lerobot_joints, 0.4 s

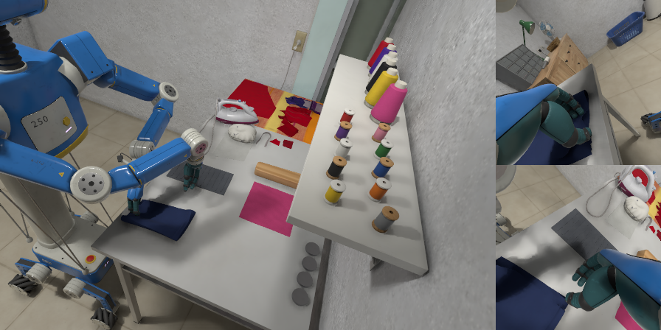R joints 68 2 -50 60 58 -93 -30, 543 114 104, 0 -49 -87, -1 87 -49, 24, tips 15 27 124, 21 67 125, 4 66 125. L joints 40 50 -71 124 44 -47 14, 382 12 15, 2 -3 -100, -35 94 -4, 30, tips 16 -26 124, 21 -69 125, 4 -74 125. Torso joints 622. Base. Camera 843 -543 917, -10 73 -68, 94 29 16
{"right_j1.pos": 68.3, "right_j2.pos": 1.8, "right_j3.pos": -49.9, "right_j4.pos": 60.1, "right_j5.pos": 58.1, "right_j6.pos": -92.8, "right_j7.pos": -29.6, "right_grip.pos": 25, "right_thumb_x.pos": 14.9, "right_thumb_y.pos": 27.0, "right_thumb_z.pos": 124.4, "right_index_x.pos": 21.1, "right_index_y.pos": 66.5, "right_index_z.pos": 125.1, "right_middle_x.pos": 4.3, "right_middle_y.pos": 66.3, "right_middle_z.pos": 125.2, "left_j1.pos": 40.3, "left_j2.pos": 50.2, "left_j3.pos": -70.6, "left_j4.pos": 124.5, "left_j5.pos": 43.8, "left_j6.pos": -47.2, "left_j7.pos": 14.0, "left_grip.pos": 31, "left_thumb_x.pos": 15.6, "left_thumb_y.pos": -26.3, "left_thumb_z.pos": 123.6, "left_index_x.pos": 21.3, "left_index_y.pos": -68.7, "left_index_z.pos": 124.6, "left_middle_x.pos": 4.1, "left_middle_y.pos": -73.6, "left_middle_z.pos": 124.9, "t1.pos": 621.5, "forward.pos": 0.0, "left.pos": 0.0, "turn_left.pos": 0.0}

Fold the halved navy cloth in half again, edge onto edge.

{"right_j1.pos": 68.3, "right_j2.pos": 1.8, "right_j3.pos": -49.9, "right_j4.pos": 60.1, "right_j5.pos": 58.1, "right_j6.pos": -92.8, "right_j7.pos": -29.6, "right_grip.pos": 26, "right_thumb_x.pos": 15.1, "right_thumb_y.pos": 27.0, "right_thumb_z.pos": 124.4, "right_index_x.pos": 20.8, "right_index_y.pos": 66.5, "right_index_z.pos": 124.9, "right_middle_x.pos": 4.1, "right_middle_y.pos": 66.2, "right_middle_z.pos": 124.9, "left_j1.pos": 40.6, "left_j2.pos": 50.5, "left_j3.pos": -70.4, "left_j4.pos": 125.1, "left_j5.pos": 44.3, "left_j6.pos": -47.7, "left_j7.pos": 14.2, "left_grip.pos": 49, "left_thumb_x.pos": 15.6, "left_thumb_y.pos": -15.9, "left_thumb_z.pos": 124.7, "left_index_x.pos": 21.3, "left_index_y.pos": -77.2, "left_index_z.pos": 125.8, "left_middle_x.pos": 4.0, "left_middle_y.pos": -77.7, "left_middle_z.pos": 125.1, "t1.pos": 621.4, "forward.pos": 0.0, "left.pos": 0.0, "turn_left.pos": 0.0}
